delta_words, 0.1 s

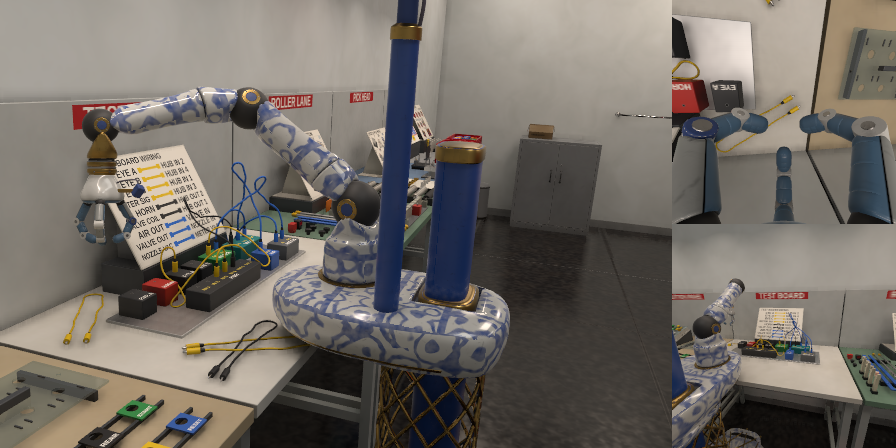R -484 382 1228, 4 99 -17, -73 -8 -68, 39, tips 0 -28 133, 24 13 133, -23 13 132. Base. Camera 597, 1 25 97, 100 -5 0

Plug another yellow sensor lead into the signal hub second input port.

R right 1 up 1 tipaway 0 open 1t500500500i499500500m500500501 B505515500
